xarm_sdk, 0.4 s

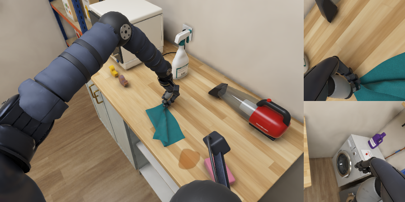R 546 74 1253, 0 0 -100, 100 0 0, 96, tips 15 -12 123, 21 106 124, 4 106 125, -13 107 122, -28 104 102. L 341 667 928, -38 -22 -90, -73 -53 43, 0, tips 15 -42 124, 21 -51 126, 7 -50 127, -12 -47 122, -28 -48 109. Camera 410 14 1651, -14 67 -73, 99 15 -5
right.set_servo_cartesian([546.0, 74.5, 1252.6, -180.0, 0.0, 90.0])
right.set_gripper_position(850)
right.move_thumb(14.9, -12.0, 123.1)
right.move_index(21.1, 105.6, 124.2)
right.move_middle(3.9, 106.3, 125.3)
right.move_ring(-12.6, 106.7, 121.6)
right.move_little(-28.2, 104.3, 102.2)
left.set_servo_cartesian([341.3, 666.8, 927.6, 154.3, 2.2, -55.1])
left.set_gripper_position(0)
left.move_thumb(14.8, -41.8, 124.2)
left.move_index(21.0, -51.2, 125.8)
left.move_middle(7.1, -50.0, 127.1)
left.move_ring(-12.3, -47.4, 121.8)
left.move_little(-27.9, -48.4, 109.2)

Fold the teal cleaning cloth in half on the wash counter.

right.set_servo_cartesian([545.9, 74.3, 1252.7, -180.0, 0.0, 90.0])
left.set_gripper_position(129)
left.move_thumb(11.7, -27.7, 124.2)
left.move_index(21.0, -58.2, 126.8)
left.move_middle(5.1, -57.0, 127.1)
left.move_ring(-11.1, -55.3, 121.8)
left.move_little(-28.9, -54.4, 109.1)
